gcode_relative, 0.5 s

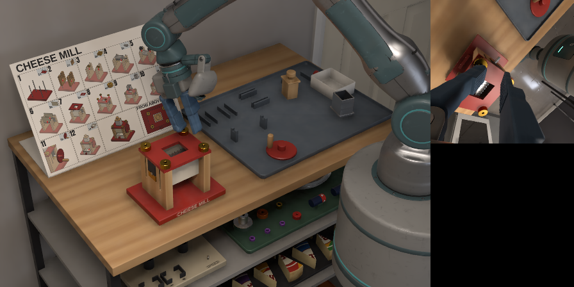R 437 318 181, -30 -15 -94, -83 -44 33, 32. Base. Camera -759 1073 1165, 67 -46 -59, -56 -83 1

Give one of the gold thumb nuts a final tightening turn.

G91 G1 X-43.6 Y-2.4 Z-6.6
